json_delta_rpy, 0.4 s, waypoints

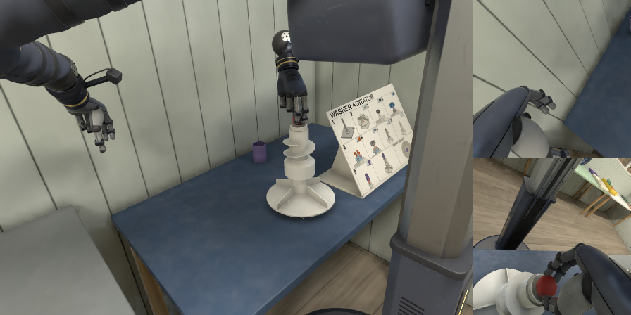R 310 -135 290, 0 0 -100, -78 63 -1, 25, tips 10 25 124, 24 66 125, 5 64 125, -10 43 56, -22 42 51. L 559 331 322, 0 0 -100, -87 50 0, 68, tips 15 -5 124, 24 -88 125, 6 -88 125, -10 -40 66, -22 -39 59. Base. Camera -217 512 587, 71 -55 -44, -65 -75 -11

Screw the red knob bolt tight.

{"right": {"position": {"x": -2.9, "y": -4.6, "z": -2.0}, "rotation": {"roll": 0.0, "pitch": -0.1, "yaw": -45.3}, "grip": 0.11, "thumb": {"thumb_x": 11.6, "thumb_y": 35.6, "thumb_z": -14.9}, "index": {"index_x": -3.0, "index_y": -17.4, "index_z": -5.9}, "middle": {"middle_x": 0.2, "middle_y": -16.0, "middle_z": -6.9}, "ring": {"ring_x": -0.2, "ring_y": 0.3, "ring_z": -0.2}, "little": {"little_x": 0.4, "little_y": 0.0, "little_z": 0.0}}, "left": {"position": {"x": -0.4, "y": -0.5, "z": 0.8}, "rotation": {"roll": 0.1, "pitch": 0.0, "yaw": 0.0}, "grip": 0.71, "thumb": {"thumb_x": 0.1, "thumb_y": -0.1, "thumb_z": 0.0}, "index": {"index_x": 0.5, "index_y": -0.2, "index_z": 0.0}, "middle": {"middle_x": -0.4, "middle_y": -0.4, "middle_z": 0.4}, "ring": {"ring_x": -0.1, "ring_y": -0.2, "ring_z": -0.8}, "little": {"little_x": 0.2, "little_y": 0.0, "little_z": 0.1}}, "base": {"forward": -0.2, "left": 0.0, "turn_left": 0.0}}
